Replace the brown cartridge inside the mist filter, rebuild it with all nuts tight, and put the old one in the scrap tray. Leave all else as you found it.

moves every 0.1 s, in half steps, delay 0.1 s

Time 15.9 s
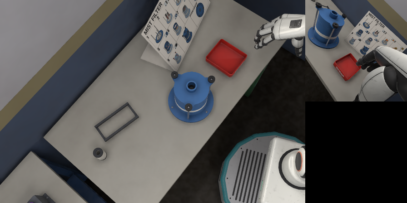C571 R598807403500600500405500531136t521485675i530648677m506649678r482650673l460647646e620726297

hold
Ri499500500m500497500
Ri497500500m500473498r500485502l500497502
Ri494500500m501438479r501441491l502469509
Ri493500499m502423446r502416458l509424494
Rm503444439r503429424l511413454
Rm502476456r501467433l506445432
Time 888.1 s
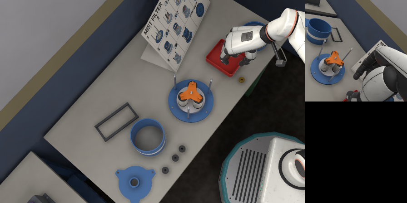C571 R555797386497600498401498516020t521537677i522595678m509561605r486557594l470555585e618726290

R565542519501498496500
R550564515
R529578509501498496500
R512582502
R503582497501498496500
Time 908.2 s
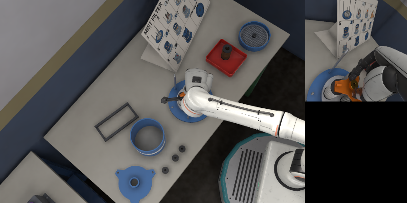C571 R509828369500600500513500599004t511548677i531584677m509563598r486558588l469558579e604745295

Rt513511497i494490497m500500501
Rt510512497
Rt504500500i498501500
Rt502497500i499504500
Rt501496499i500504499
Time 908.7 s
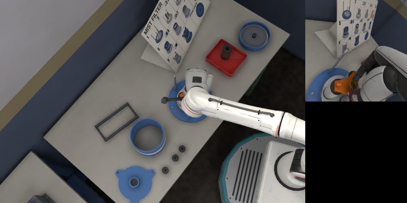C571 R509828369500600500513500599010t521544677i522587678m510563598r486558588l469558579e604745295

Rt495498499i504503499
Rt487501500i511499500
Rt483507500i516494500
Rt485509500i514491500
Rt494510499i506491499
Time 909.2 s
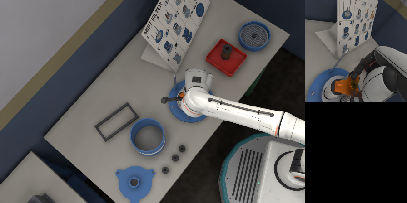C571 R509828369500600499513501599008t507545677i536586677m509563599r486558588l469558579e603745295

Rt503510499i498490498
Rt509511499i494489498
Rt511507500i495492498
hold
Rt510506499i495494497
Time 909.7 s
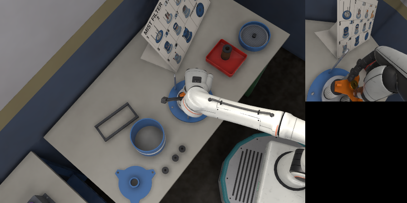C571 R509827369500600500513500599000t506552677i537579677m509563599r486558588l469558579e604745295

Rt511506499i494494497
Rt513506498i493494497
Rt514507497i493493496
Rt515509497i493492496
Rt514510497i494491496
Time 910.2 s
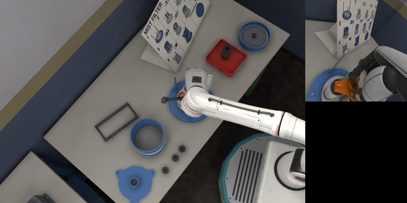C571 R509828369500600500513500599006t513547677i529585678m509563599r486558588l469558579e604745295

Rt511512497
Rt504500499i497500500
Rt502498499i498503500
Rt502496499i499505500
Rt499497500i502503500
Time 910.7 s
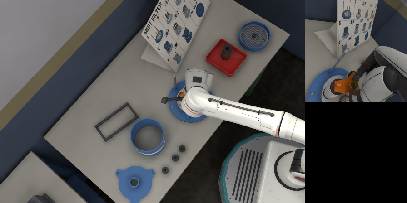C571 R509828369500600500513500599011t521543676i522588678m510563599r486558588l469558579e604745295

Rt491500500i509501500
Rt484505500i515496500
Rt482509500i515492500
Rt489510500i509491499
Rt499510500i501490499
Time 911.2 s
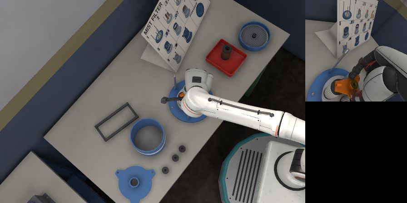C571 R509828369500600499513501599006t504547677i539585678m509563599r486558588l469558579e604745295

Rt507511499i495489498
Rt510511499i494489497
Rt510506500i495493498
Rt511506499
Rt512506499i495494497
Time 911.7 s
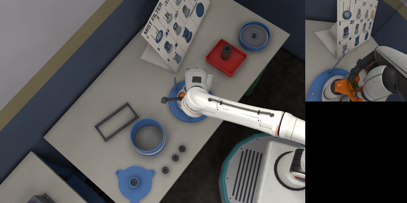C571 R509828369500600500513500599000t505552677i537579678m509563599r486558588l469558579e604745295

Rt513506498i494494496
Rt513506498i492494496
Rt514508497i492493496
Rt514509497i493491497
Rt512511497i495490497
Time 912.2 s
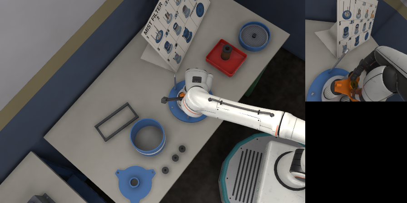C571 R509828369500600500513500599007t515546677i527585678m509563599r486558588l469558579e604745295

Rt509512497
Rt504499499i499501499
Rt502496499i500504499
Rt500496499
Rt493498500i505502500
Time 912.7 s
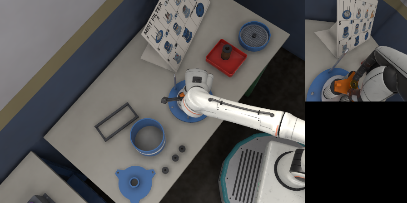C571 R509828369500600500513500599012t522543676i522588677m510563599r486558588l469558579e604745295

Rt486503500i512498500
Rt482508500i516494500
Rt487510500i513491500
Rt496510500i505491500
Rt505510499i497490498
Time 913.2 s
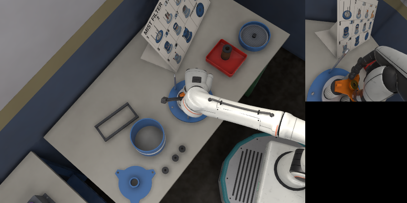C571 R509828369500600499513501599002t503549677i540582677m509563599r486558588l469558579e604745295

Rt509511499i494489497
Rt510507500i495492498
Ri495493498
Rt511506499i495494497
Rt512506498i494494497
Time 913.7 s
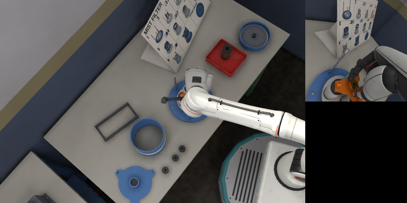C571 R509827369500600500513500599000t506552677i536580678m509563599r486558588l469558579e604745295

Rt513506497i493494496
Rt514507497i492493496
Rt514509497i493492496
Rt512511497i494490497
Rt509512497
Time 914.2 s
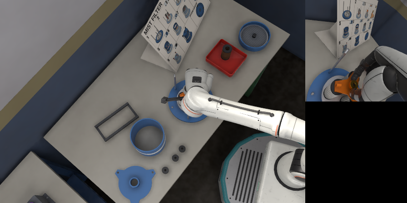C571 R509828369500600500513500599008t517545677i525585677m509563599r486558588l469558579e604745295

Rt504500499i498501500
Rt502497499i499503499
Rt502496499i500505499
R500500500t497498500i503503500
Rt489501500i510500500
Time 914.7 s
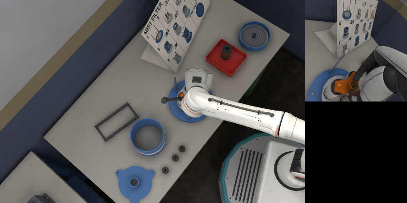C571 R509828369500600500513500599013t522542676i522589677m510563599r486558588l469558579e603745295

Rt483506500i515495500
Rt484509500i515491500
Rt492509500i508491500
Rt501510500i500490499
Rt507511499i494489497
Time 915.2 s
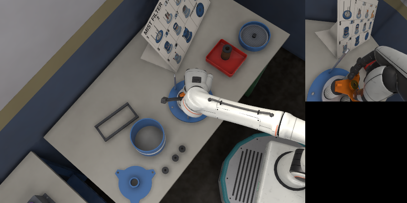C571 R509828369500600499513501599000t503550677i540581677m509563599r486558588l469558579e603745295

Rt509511499i494490497
Rt510507499i495493497
Rt510506499i495494497
Rt511506498i494494497
Rt513506498i494494497
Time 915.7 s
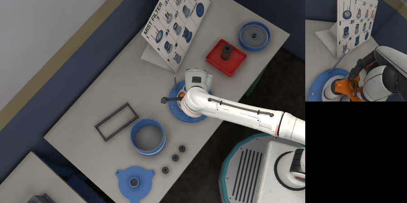C571 R509828369500600499513501599000t506551677i535580677m509563599r486558588l469558579e603745295

Rt514507498i493493497
Rt515509497i493492496
Rt514510497i493491496
Rt512512496
hold
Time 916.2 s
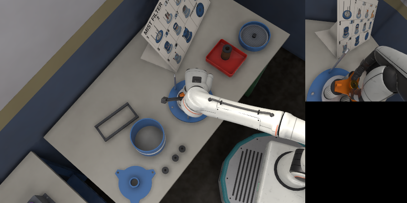C571 R509828369500600499513501599008t519545677i524586677m509563599r486558588l469558579e603745295

Rt503499499i499502500
Rt502496500i499505500
Rt499496500i500505500
Rt492499500i507502500
Rt485504500i514497500
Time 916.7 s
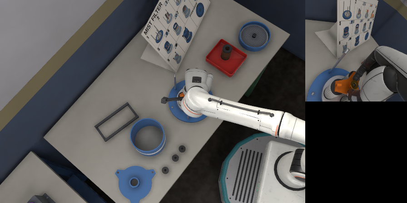C571 R509828369500600500513500599014t522541677i523590677m510563599r486558588l469558579e603745295

Rt482509500i516492500
Rt488510500i511491500
Rt497510499i502491499
Rt506511499i496490498
Rt510511499i494489497
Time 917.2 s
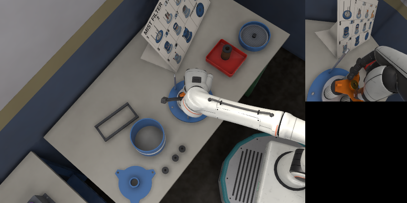C571 R509828369500600499513501599000t503552677i539580677m509563599r486558588l469558579e603745295

Rt510507500i495493498
Rt510506499
Rt511506499i495494497
Rt512506498i494494497
Rt514507498i493494497
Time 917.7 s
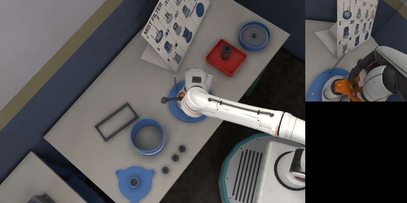C571 R509828369500600500513500599000t507551677i535581678m509563599r486558588l469558579e603745295

Rt515508497i493493496
Rt515509497i493492496
Rt513511496i495490496
Ri497489497
Rt504500500i498501500
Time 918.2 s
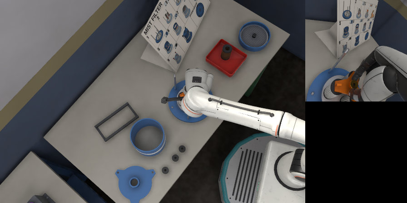C571 R509828369500600499513501599008t520545677i523586677m509563599r486558588l469558579e604745295

Rt503497500i499504500
Rt501496500i499505500
Rt496498500i504503500
Rt487502500i511499500
Rt483507500i516494500
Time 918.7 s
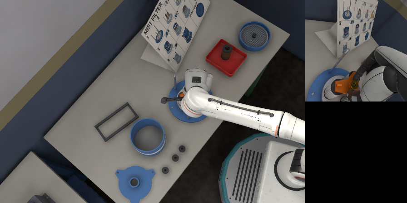C571 R509828369500600500513500599014t519541677i524590678m510563599r486558588l469558579e603745295

Rt484509499i514491499
Rt493509499i506491499
Rt503511499i499490498
Rt509511499i494489497
Rt511507500i495492498
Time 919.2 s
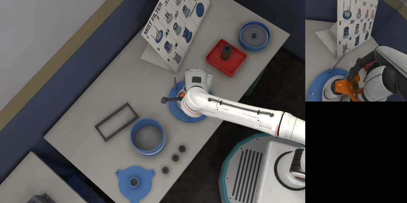C571 R509828369500600499513501599000t504553676i539578677m509563599r486558588l469558579e603745295

Ri495493498
Rt511506499i495494497
Rt512506499i494494497
Rt513506498i493494497
Rt514507498i493493497
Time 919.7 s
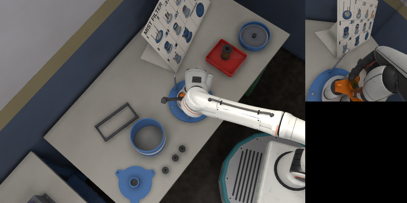C571 R509828369500600500513500599002t508550677i534582677m509563599r486558588l469558579e603745295

Rt515509497i493492496
Rt514511496i494491496
Rt511512496
Rt505500499i497500500
Rt503498500i499503500
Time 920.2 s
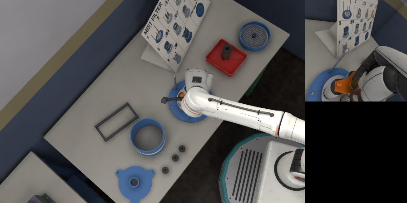C571 R509828369500600499513501599008t521545677i523586677m510563599r486558588l469558579e604745295

Rt502496500i499505500
Rt498498500i501503500
Rt490500500i508501500
Rt484505500i515496500
Rt483509500i516492500
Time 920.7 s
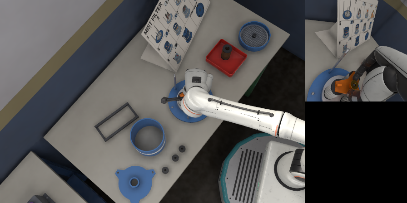C571 R509828369500600499513500599013t516542677i527590678m509563599r486558588l469558579e603745295

Rt490510499i510491499
Rt499511499i501490499
Rt507511499i495489498
Rt510510499i494489497
Rt510507500i495493498
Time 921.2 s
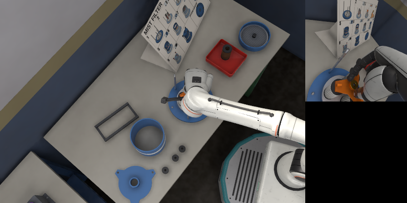C571 R509828369500600499513501599000t505553677i538578677m509563599r486558588l469558579e603745295

Rt510506499i495494497
Rt511506499i494494497
Rt513506498i494494496
Rt514507497i493494496
Rt515508497i493493496
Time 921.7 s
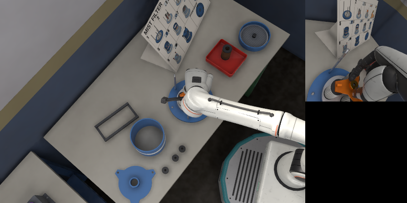C571 R509828369500600500513500599003t509549677i532582678m509563599r486558588l469558579e603745295

Rt514509497i493491497
Rt512511497i495490497
Rt509512497
Rt504499500i499502500
Rt502496500i499505500
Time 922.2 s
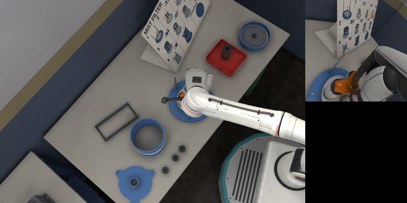C571 R509828369500600500513500599008t521545677i522586678m510563599r486558588l469558579e604745295

Rt500496500
Rt494498499i505502499
Rt486503500i512498500
Rt483508500i517493500
Rt487510500i513491500
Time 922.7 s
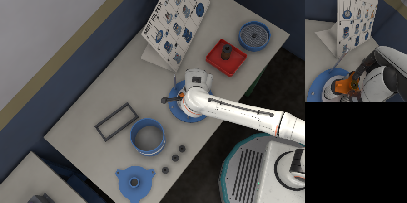C571 R509828369500600500513500599012t512543677i531589677m509563599r486558588l469558579e603745295

Rt496510499i505491499
Rt504511499i497490498
Rt509511499i494489497
Rt510507500i495492498
Rt510507499i495493498
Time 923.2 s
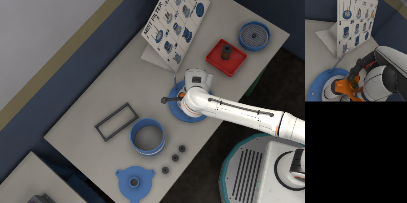C571 R509828369500600499513501599000t505552677i538579677m509563599r486558588l469558579e603745295

Rt511506498i495494497
Rt512506498i494494497
Rt513507498i493494497
Rt514508497i493493496
Rt514509497i493492496
